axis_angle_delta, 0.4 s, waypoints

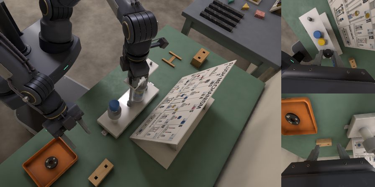R 498 -199 114, 55 -9 -83, 16 99 0, 55. L 556 42 227, -1 0 -100, 77 -64 0, 33. Base. Camera 714 -297 758, -17 49 -86, 86 50 11

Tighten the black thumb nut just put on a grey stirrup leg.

right position: 0.0 0.0 0.0; rotation: -0.50 -0.78 0.38 0.9
left position: 0.0 0.1 0.1; rotation: 0.01 -0.01 1.00 54.5
base: 0.0 0.1 0.0
